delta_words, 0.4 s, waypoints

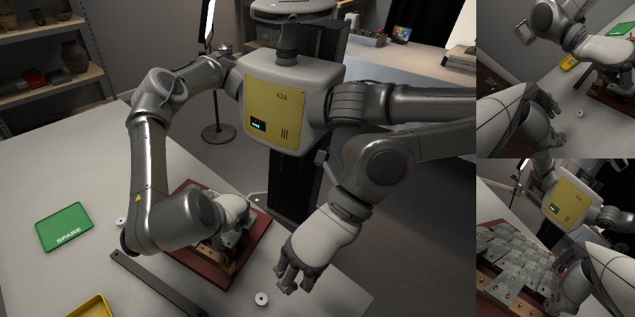R -40 519 366, 4 100 7, 53 -8 85, 61, tips 12 12 134, 26 89 136, 7 90 136, -11 43 72. L 93 462 240, 0 100 0, 79 0 61, 35, tips 14 -25 134, 25 -76 135, 7 -77 135, -11 -43 71. Base. Camera 589, -2 64 77, 100 4 0

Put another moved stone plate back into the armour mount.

R down 12 away 1 tipaway 0 open 1t500500500i500500500m500500500r500500500 L right 0 open 1t500500499i500500500m500500499r500500500 B500500500
